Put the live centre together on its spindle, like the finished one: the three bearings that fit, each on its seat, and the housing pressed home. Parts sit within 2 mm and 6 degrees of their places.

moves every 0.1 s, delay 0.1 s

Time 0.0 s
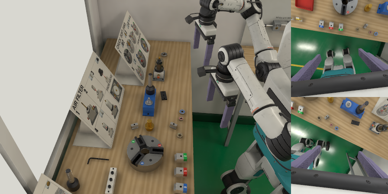C545 R562693512502600499477501597128e622654550 L566697425500600502480498598128e593653360

hold
B500500497
B500500490
B500500479
L500500501 B500500468
R501500501 B500500458
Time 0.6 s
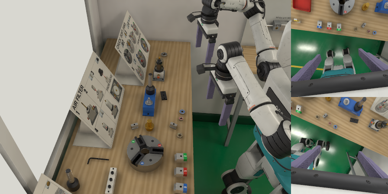C545 R566693516502600499482501598128e625654551 L566697429500600502484498599128e591653362

R501500501 B500500450
B500500442
B500500435
L500500501 B500500429
R501500501 B500500425
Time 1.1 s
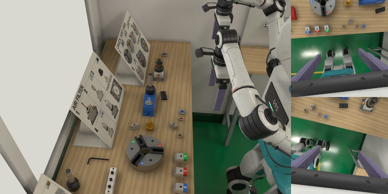C545 R587693534501600499503501600128e651655556 L568697449501600502505498600128e579653377

B500500422
B500500421
B500500421
B500500422
B500500425
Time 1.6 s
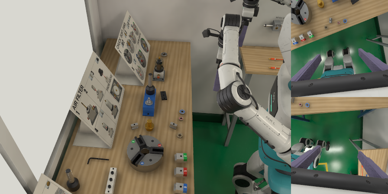C545 R621693551501600498532502595128e688655553 L579697475501600501534498594128e568653402

B500500429
B500500435
B500500442
B500500450
R499500500 B500500459
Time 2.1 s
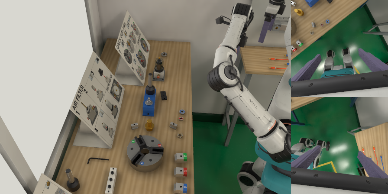C545 R653693556500600498555502584128e719655541 L593697493501600501556499583128e564653427

L500500499 B500500468
B500500479
R499500499 B500500489
R498500499 L499500500 B504500497
B515500500
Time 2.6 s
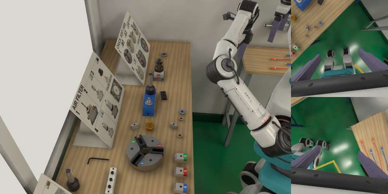C545 R664693556500600498562502579128e731655534 L599697499501600501564498577128e565652437

R499500501 B529500501
L497501502 B542500501
B552500500
B558500500
B560500500
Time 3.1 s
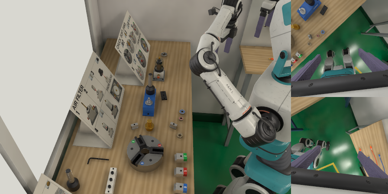C545 R648692569500600498562501579128e717654545 L583696511501600501563498577128e551652447

B557500501
R500500500 B551500501
B540500500
B527500500
B513500500
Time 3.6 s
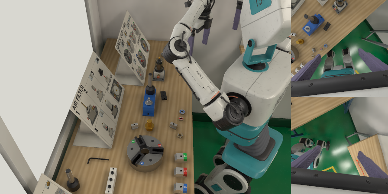C545 R626693587501600498561501579128e694654563 L561697529502600501563498577128e529653465

B503500505
B499500516
B499500530
R498500500 L498501500 B500500543
B501500555
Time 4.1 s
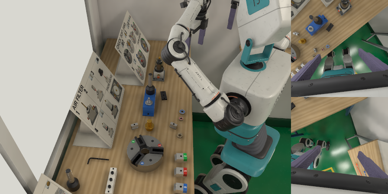C545 R619692587500600498558501582128e687654568 L557696527501600501560498580128e526652463

R499500500 L499500499 B501500564
R499500500 B500500570
B500500573
B500500573
B500500571
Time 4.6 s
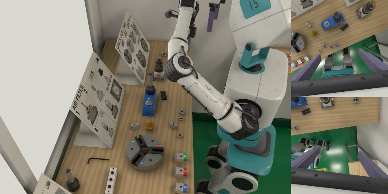C545 R585693582501600498534501594128e659654581 L541697507501600502536498593128e528653440

B500500565
B500500556
B500500546
B500500533
B500500519
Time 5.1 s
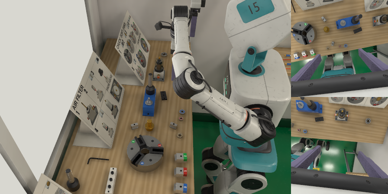C545 R559693572502600499513501599128e630654587 L533697489501600502515498599128e535653419

R501500501 L501500501
R502500501
hold
hold
hold
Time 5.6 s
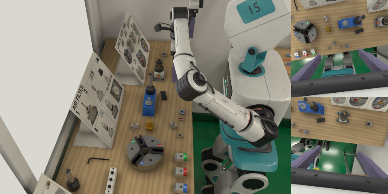C545 R557692571501600499511501599128e626654587 L532697487501600502513498599128e536653417

hold
R500500502500501500500
R500501506499503501500
R499502510498506502500e505506503
R499503515497508503500e507507503
R499505519497510503500e508510504
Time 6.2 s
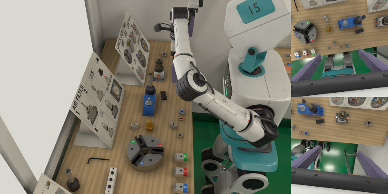C545 R557693573500600497515503599128e627656588 L532697487501600502513498599128e536653417

R499507523497512503500e508514506
R498509527496514504500e510516506
R498512530495516504500e509519507
R499516531494517503500e507523508
R498521532494517502500e506524508
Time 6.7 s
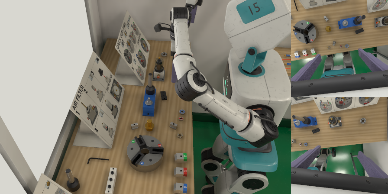C545 R557697587491599490538513592128e632664591 L532697487501600502513498599128e536653417

R497525532493517502500e504524507
R496529531493517501500e501526507
R494533529494517500500e498526507
R492535526494517498500e493526507
R490537523495516497500e488525507
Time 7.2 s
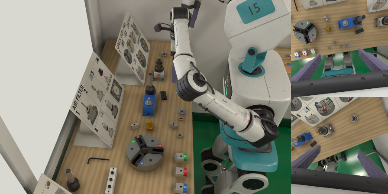C545 R555712604483597480564526572128e633678595 L532697487501600502513498599128e536653417

R488539520496514497500e488525506
R486538516497512496500e484523506
R484536513498511495500e480519504
R483533511500510494500e478515503
R483530511502509494500e478513502
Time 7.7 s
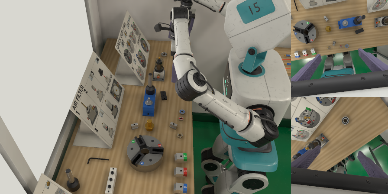C545 R548732614484596476582526551128e624691598 L532697487501600502513498599128e536653417

R482526510503508494500e478508501 Le500499500
R483522509504507495500e478505501
R482516510506507495500e478502500
R484513510506506495500e479498499 Le500499500
R487509510506505496500e482497499
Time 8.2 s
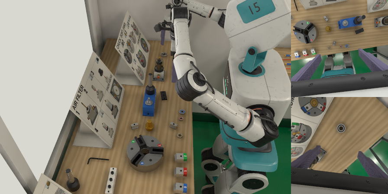C545 R539745619492598483591514539128e612696599 L532697487501600502513498599128e536652416

R489505510507504496500e484496498 Le501500500
R491503509507504496500e487496498
R492500509506503498500e489496498 Le501499500
R494500507505503498500e492497498
R496499506504502499500e494497498
